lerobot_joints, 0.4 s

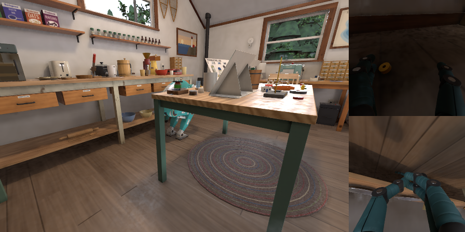R joints 91 9 -59 69 -113 62 27, 431 244 247, -27 56 -78, -82 -56 -12, 0, tips 0 -3 144, 12 3 145, -12 2 146. L joints 47 10 81 28 3 40 88, 271 632 29, 30 90 -31, 94 -33 -5, 126, tips 0 75 146, 12 -74 147, -12 -74 147. Torso joints 7. Base. Camera -1516 -1336 936, 71 64 -29, 67 -74 -2
{"right_j1.pos": 91.0, "right_j2.pos": 9.1, "right_j3.pos": -58.9, "right_j4.pos": 69.2, "right_j5.pos": -112.9, "right_j6.pos": 62.4, "right_j7.pos": 27.2, "right_grip.pos": 0, "right_thumb_x.pos": 0.0, "right_thumb_y.pos": -3.4, "right_thumb_z.pos": 144.0, "right_index_x.pos": 11.5, "right_index_y.pos": 2.8, "right_index_z.pos": 145.4, "right_middle_x.pos": -11.5, "right_middle_y.pos": 2.4, "right_middle_z.pos": 145.6, "left_j1.pos": 46.9, "left_j2.pos": 9.7, "left_j3.pos": 81.0, "left_j4.pos": 28.4, "left_j5.pos": 3.4, "left_j6.pos": 39.7, "left_j7.pos": 87.9, "left_grip.pos": 100, "left_thumb_x.pos": 0.0, "left_thumb_y.pos": 75.1, "left_thumb_z.pos": 145.7, "left_index_x.pos": 11.5, "left_index_y.pos": -73.9, "left_index_z.pos": 146.5, "left_middle_x.pos": -11.5, "left_middle_y.pos": -74.3, "left_middle_z.pos": 146.8, "t1.pos": 7.0, "forward.pos": 0.0, "left.pos": 0.0, "turn_left.pos": 0.0}

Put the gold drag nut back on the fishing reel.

{"right_j1.pos": 91.0, "right_j2.pos": 9.1, "right_j3.pos": -58.9, "right_j4.pos": 69.2, "right_j5.pos": -112.9, "right_j6.pos": 62.4, "right_j7.pos": 27.2, "right_grip.pos": 0, "right_thumb_x.pos": 0.0, "right_thumb_y.pos": 6.3, "right_thumb_z.pos": 139.2, "right_index_x.pos": 11.5, "right_index_y.pos": -4.4, "right_index_z.pos": 142.3, "right_middle_x.pos": -11.5, "right_middle_y.pos": -6.1, "right_middle_z.pos": 141.5, "left_j1.pos": 47.3, "left_j2.pos": 9.7, "left_j3.pos": 81.2, "left_j4.pos": 28.4, "left_j5.pos": 3.5, "left_j6.pos": 39.7, "left_j7.pos": 87.4, "left_grip.pos": 100, "left_thumb_x.pos": 0.0, "left_thumb_y.pos": 74.5, "left_thumb_z.pos": 146.0, "left_index_x.pos": 11.5, "left_index_y.pos": -73.8, "left_index_z.pos": 146.6, "left_middle_x.pos": -11.5, "left_middle_y.pos": -74.2, "left_middle_z.pos": 146.9, "t1.pos": 7.0, "forward.pos": 0.0, "left.pos": 0.0, "turn_left.pos": 0.0}
